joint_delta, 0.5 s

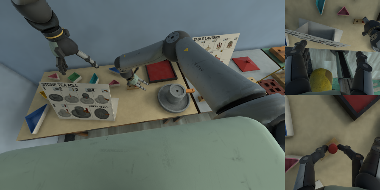R joints 87 -6 -125 69 -65 -12 -67, 603 -17 879, 32 -21 -92, -57 -82 -1, 24, tips 0 -21 145, 23 103 129, 0 20 147, -23 103 129. L joints 133 40 -124 109 -76 29 -117, 505 242 1190, 0 0 -100, 0 -100 0, 126, tips 0 76 145, 23 -74 147, 0 -74 147, -23 -74 147. Torso joints 839. Base. Camera 120 -7 1547, 47 -7 -88, -14 -99 0

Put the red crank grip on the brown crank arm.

R502502501503499500501482t500513495i500493506m500480492r500494505 B500500500
